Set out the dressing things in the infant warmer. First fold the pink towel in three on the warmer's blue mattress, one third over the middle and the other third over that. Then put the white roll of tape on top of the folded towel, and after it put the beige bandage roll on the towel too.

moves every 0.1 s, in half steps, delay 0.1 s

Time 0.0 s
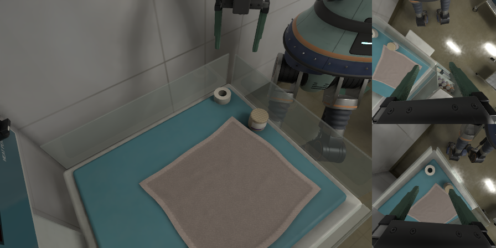C554 R526588376500600499597500477080e513531446 L607570330501600500597500477080e673523350

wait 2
R497498496497504501500
R491498491494510499500
R485496486489516499500e493516510
R480494481485522499500e488524514
R477492475479528496500e487526516
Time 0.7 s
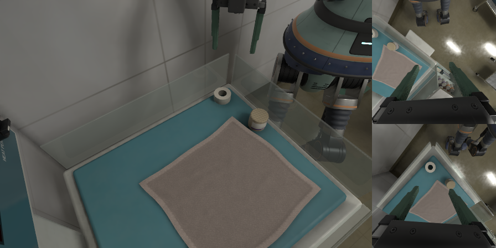C554 R523587373500600493595498469080e512532447 L607570330500600500597500477080e673523350

R472488470476534494500e486530518
R468486466472540493500e485538517
R463484459471546492500e484542514
R461480453466548487500e482548509
R460476451464550482500e480556508
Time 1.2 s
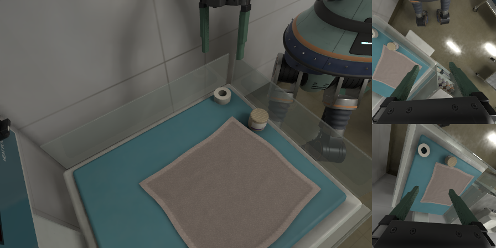C554 R515583364500595469577480439080e508541452 L607570330500600500597500477080e674523350

R458472445462554478500e479558501
R459470439462554474500e479562494
R461466435460552468500e480560486
R463468436464548466500e481562479
R466472434467542463500e481560466
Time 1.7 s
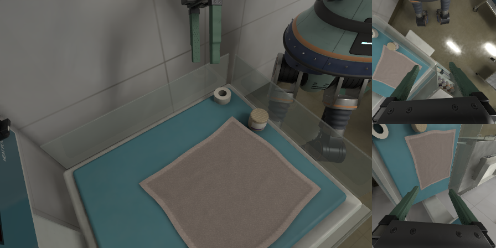C554 R503575348498578437532441426080e503557451 L607570330500600500597500477080e674523350

R475486435475532465500e482552455
R482506435484522469500e486548448
R489528438497508476500e491538439 Le502498501
R500550444510496485500e492528436
R512562446517486493500e496518428 Le500496500
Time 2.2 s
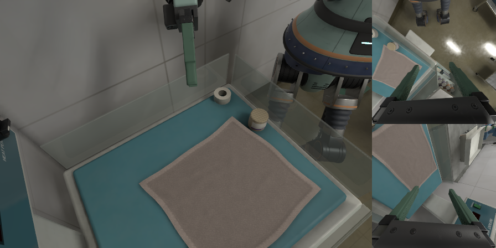C554 R497576332505568427498427432080e499572439 L607570330500600500597500477080e674522350

R519570454522478500500e500508430
R521564463524474506500e502500434
R523558467525472508500e505490433
R521548472525472513500e508482437
R518540478524474514500e513474439 Le500496500
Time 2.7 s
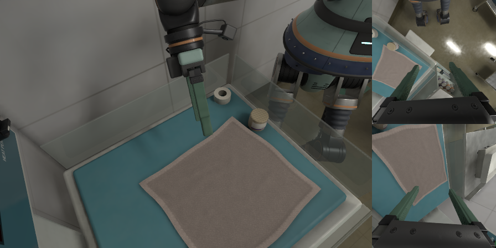C554 R503593320517582446516443419080e499573419 L607570330501600500597500477080e674522351

R512530481523476516500e517470441
R505518487521476520500e518464446
R497508492520478522500e519460454
R491496495520482522500e522458457
R487488498519484521500e523456460
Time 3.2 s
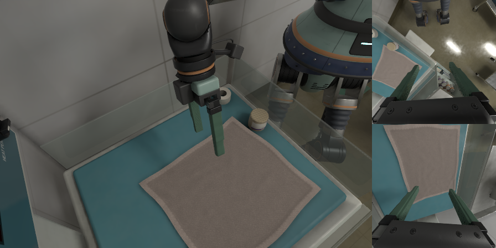C554 R504599316512594468542466416080e503565404 L607570330500600500597500477080e673523351

R481484502516486522500e522458471
R478476504514488521500e522458475
R478472507513490518500e522460480
R478470507513492518500e522462482
R478468509510494516500e518466487
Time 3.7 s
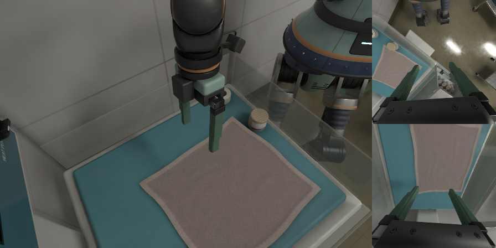C554 R499593317497598483556487418080e509553396 L607570330500600500597500477080e673522351

R480470508509496513500e517472493
R483474507507498513500e514478494
R488478505504498509500e510484494
R491486504504498506500e507488499
R494492504
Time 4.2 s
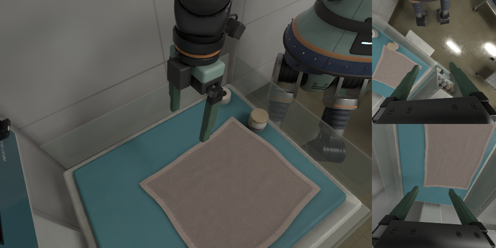C554 R495586319487599489560499420080e513546393 L607570330500600500597500477080e673522351

hold
hold
hold
R500520500500500500497
R500544500500500500493
R500568500
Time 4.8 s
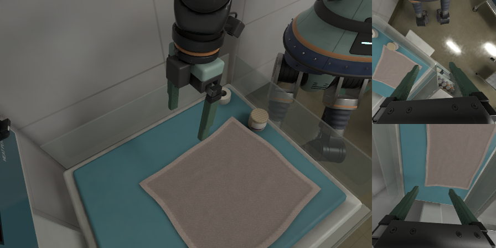C554 R495587319486598489560500420078e513546394 L607570330500600500597500477080e673522351

R500580500500500500494
R500588500e484530510
R500590500500500500495e487528507
R500592500e489532503
R500590500e492530503
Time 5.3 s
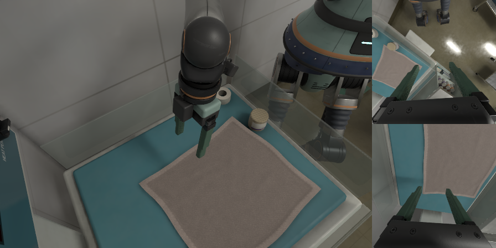C554 R494609319486598490560500420062e509554396 L607570330500600500597500477080e674522351

R500580500
R502568501
R500550500
R499532502498498499497
R500514500
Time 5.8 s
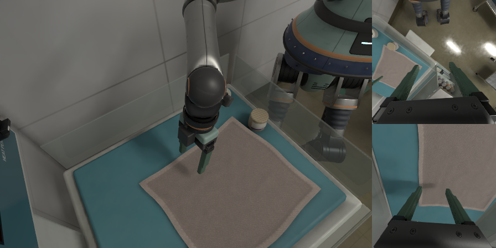C554 R495629319486598490560500420062e508561395 L607570330500600500597500477080e673522351

R500504500500500500500
hold
hold
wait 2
R502508501
R502520501
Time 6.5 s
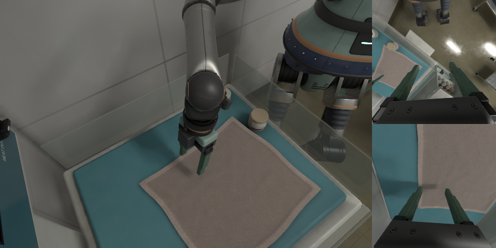C554 R494631319486598490560500420059e507562396 L607570330500600500597500477080e673522351

R500532500
R500534500
R500530500
R500524500
R501520498
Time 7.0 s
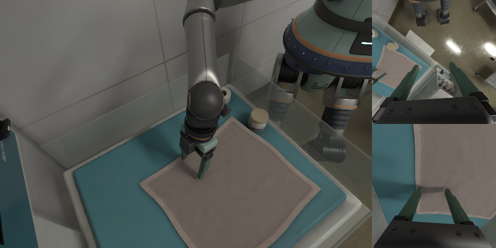C554 R494638319486598490560500420059e507565395 L607570330500600500597500477080e673522351

R500516500
R500512500
R500508500
R499508502
hold
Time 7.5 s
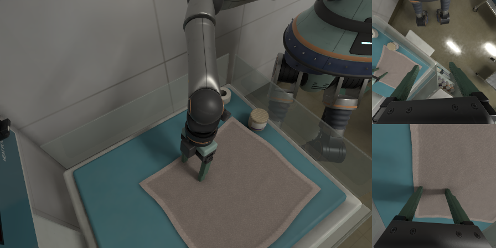C554 R495641319486598489560500420059e507566395 L607570330500600500597500477080e673522351

R499506502
hold
hold
R500504500
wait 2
R499506502
hold
R490504506
R475504514
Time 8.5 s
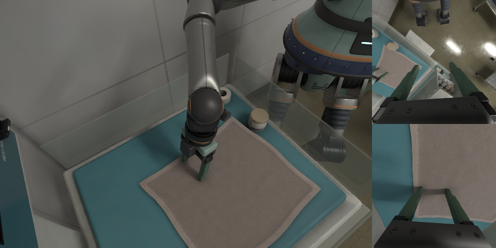C554 R495641319486598489560500420059e507566395 L607570330500600500597500477080e673522351

R460506522
R451506526
R448506527
R450506528
R455506527
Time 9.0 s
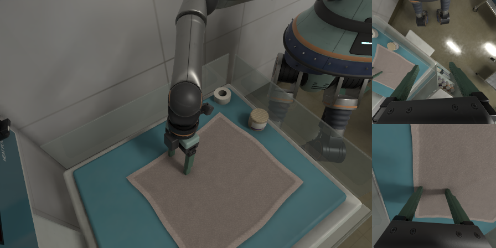C554 R484641325486598489560499420059e505567399 L607570330500600500597500477080e673522351

R464506522
R475506514
hold
hold
hold
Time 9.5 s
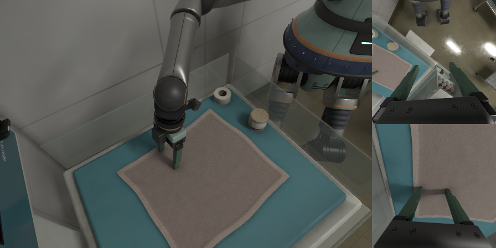C554 R478641328486598489560499420059e504568402 L607570330500600500597500477080e673522351

R498480504
R503458511503500499490
R525452535501500494494
R546462564499500488488
R555476582500500487500
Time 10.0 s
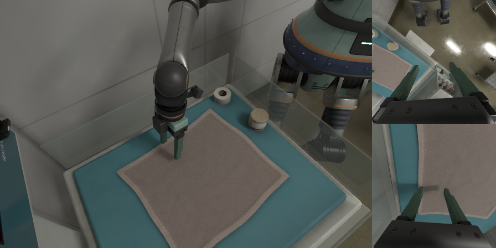C554 R481633333489599489560498420053e502566407 L607570330500600500597500477080e673522351

R561484587501498485485
R565488589500498482500
R564490586500500482494
R559496582502500483500
R550504568501498485500
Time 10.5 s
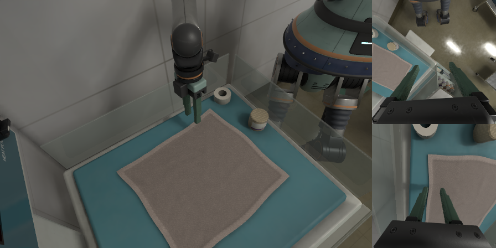C554 R498629356503599488560489421032e498569432 L607570330500600500597500477080e673522351

R532518543
R513526518
R504520505
R501508503501500498500
hold
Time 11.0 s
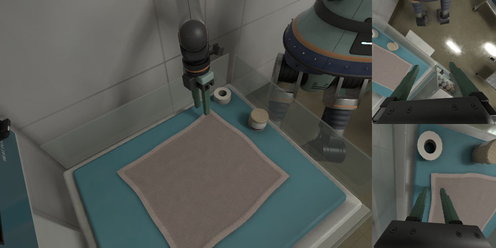C554 R504633364508599489560486421032e499572442 L607570330501600500597500477080e673522351

hold
R496518495
R495534493
R495536493
R494526495
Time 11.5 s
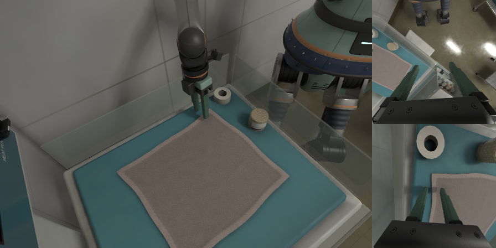C554 R503638363509599489560486421032e499572441 L607570330500600500597500477080e673522351

R496514498
hold
R500500500
hold
R500500500
R500506500
R500510500
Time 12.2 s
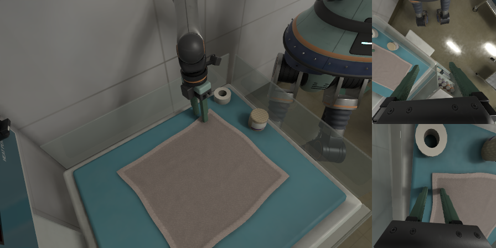C554 R502641363508599489560486421032e499572440 L607570330500600500597500477080e673522351

R500510500
R500510500500500500493
R501508498
R505506494499500497492
R506506492
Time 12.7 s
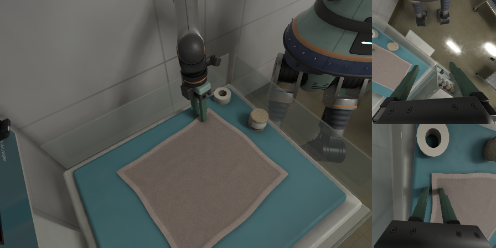C554 R502642363508599490560487421022e499572440 L607570330500600500597500477080e673522351

R506504492498500499490
R505504494498500499490
R504504497498500499494
R502506496
R501506498
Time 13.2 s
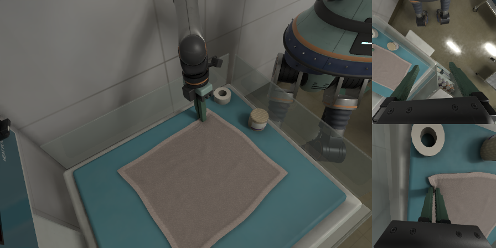C554 R503642362508599488560486421005e499572439 L607570330500600500597500477080e673522351

R503506499
R504506497
R503506499503500499490
R500506500
hold
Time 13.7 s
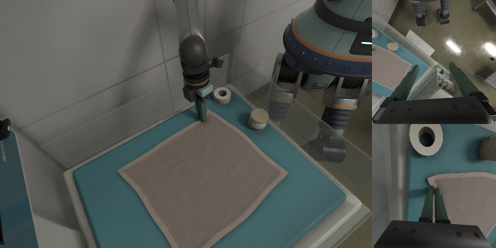C554 R503642361509599489560486421004e499572438 L607570330500600500597500477080e673522351

R500506500500500500500
hold
R500502500
R504484497
R507460490
R516446477
R526444466
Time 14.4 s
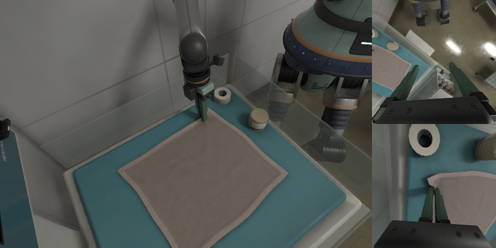C554 R504638360509599489560486421004e498572438 L606570330501600500597500477080e673522351

R533450458
R535460453502500501500
R537474449503500504500
R541486447504500505500
R542500445506500505500
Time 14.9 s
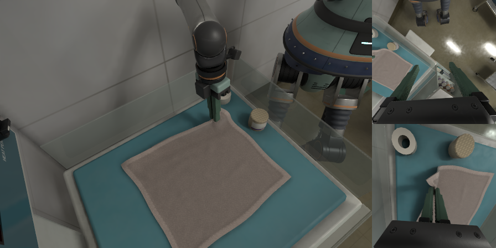C554 R513626349508599490560488421004e498568425 L607570330500600500597500477080e673522351

R541514447508502506500e518482421
R540526448508502506500
R536532451505500507500
R534540455506500505500
R530544459504500505500
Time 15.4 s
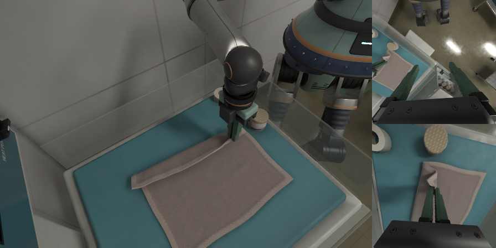C554 R524630334502600497560497420004e503565404 L607570330501600500597500477080e673522351

R524538470
R517526480502500501520
R507510490500500500500
R502500496500500500526
R500494500
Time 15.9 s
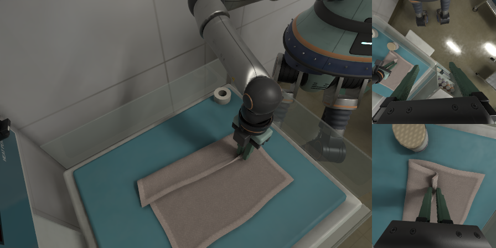C554 R529638327500600500560500420015e508567394 L607570330500600500597500477080e673522351

R500492500
R500494500
hold
hold
hold
R498478499
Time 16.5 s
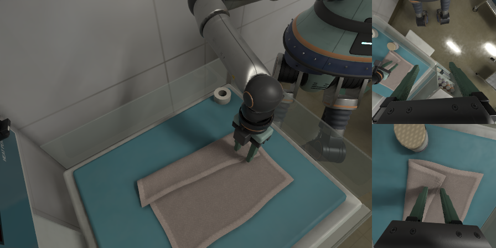C554 R529637327500600500560500420032e508567394 L607570330500600500597500477080e673522351

R492456498499500502500
R468452488496504507500
R441462479494508512497e500482504
R421480471490510515500e501484503
R407494466489512517500
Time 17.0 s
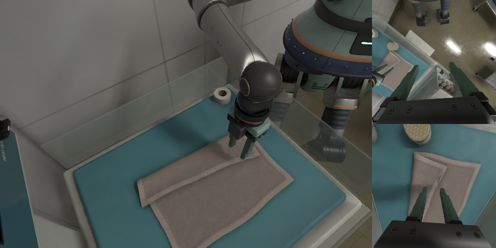C554 R522628325496600498558501418032e508563395 L607570330500600500597500477080e673522351

R404500464490512520500
R404500464490512520500
R404500464488510519500
R403498466487510520496
R405498465487512520500
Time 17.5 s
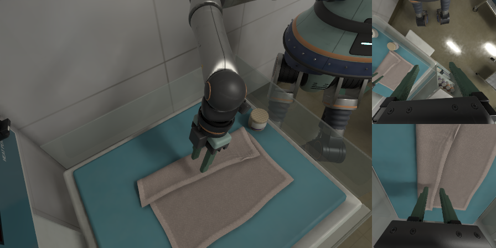C554 R496627316479597490548501412029e509564393 L607570330500600500597500477080e673523351

R409500467488512519500e515506471
R419508470492510516500e521506472
R436518476493508514500
R463524485
R485524495
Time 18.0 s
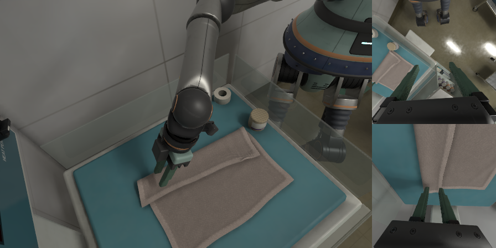C554 R474629308462591485539501408025e513566386 L607570330501600500597500477080e673522351

R497516496497500501500
hold
hold
hold
R501518503
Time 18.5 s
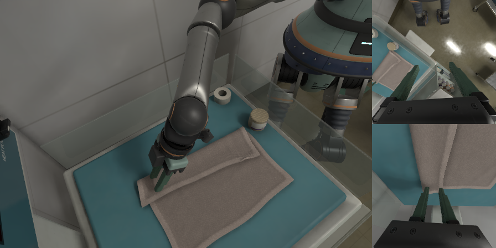C554 R472632307461591484538500407025e514568385 L607570330500600500597500477080e673522351

R501538503
R501540503
R502530501
R500516500
R500506500500500500497
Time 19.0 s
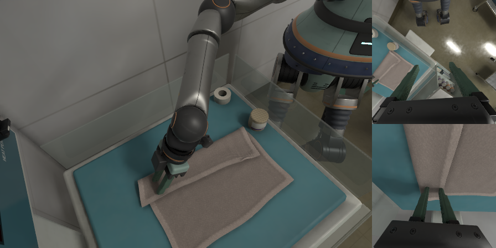C554 R472639308461591484538500407025e513572385 L607570330500600500597500477080e673522351

R500502500500500500496
hold
R500502500502500501503
hold
hold
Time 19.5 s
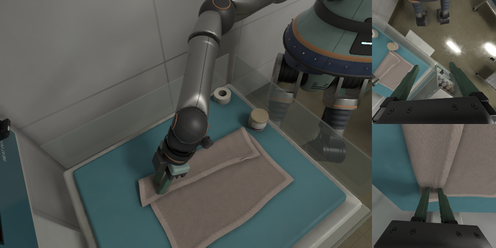C554 R472640307461591484538500407021e514572384 L607570330500600500597500477080e673522351

hold
hold
R499504502
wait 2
R498504499
hold
